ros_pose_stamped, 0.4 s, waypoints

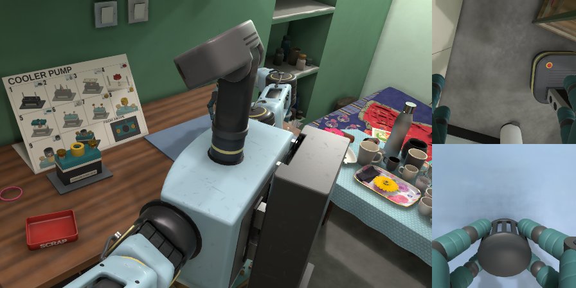R 346 -679 51, -1 0 -100, -92 40 1, 24, tips 19 -20 130, 19 21 130, -19 24 131, -19 -23 131. L 337 470 221, 0 0 -100, 0 -100 0, 112, tips 19 66 131, 19 -66 131, -19 -66 131, -19 66 131. Base. Camera -160 576 811, 32 -78 -55, -89 -44 11
right_pose: {position: {x: 0.3456, y: -0.6788, z: 0.0508}, orientation: {x: 0.547, y: -0.837, z: -0.003, w: 0.002}}
right_gripper: {position: 0.0243}
right_thumb: {thumb_x: 0.0190, thumb_y: -0.0196, thumb_z: 0.1302}
right_index: {index_x: 0.0186, index_y: 0.0209, index_z: 0.1302}
right_middle: {middle_x: -0.0186, middle_y: 0.0239, middle_z: 0.1309}
right_ring: {ring_x: -0.0186, ring_y: -0.0229, ring_z: 0.1309}
left_pose: {position: {x: 0.3374, y: 0.4701, z: 0.2214}, orientation: {x: 1.000, y: 0.000, z: -0.001, w: 0.001}}
left_gripper: {position: 0.1117}
left_thumb: {thumb_x: 0.0186, thumb_y: 0.0661, thumb_z: 0.1310}
left_index: {index_x: 0.0186, index_y: -0.0661, index_z: 0.1310}
left_middle: {middle_x: -0.0186, middle_y: -0.0661, middle_z: 0.1310}
left_ring: {ring_x: -0.0186, ring_y: 0.0661, ring_z: 0.1310}
base: {forward: 0.0000, left: 0.0000, turn_left: 0.000}

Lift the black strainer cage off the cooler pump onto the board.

right_pose: {position: {x: 0.3462, y: -0.6780, z: 0.0426}, orientation: {x: 0.550, y: -0.835, z: 0.001, w: -0.001}}
right_gripper: {position: 0.0102}
right_thumb: {thumb_x: 0.0185, thumb_y: -0.0059, thumb_z: 0.1253}
right_index: {index_x: 0.0206, index_y: -0.0013, index_z: 0.1213}
right_middle: {middle_x: -0.0166, middle_y: -0.0030, middle_z: 0.1191}
right_ring: {ring_x: -0.0166, ring_y: 0.0032, ring_z: 0.1199}
left_pose: {position: {x: 0.3371, y: 0.4704, z: 0.2213}, orientation: {x: 1.000, y: 0.000, z: 0.000, w: 0.000}}
base: {forward: -0.0001, left: 0.0000, turn_left: 0.000}
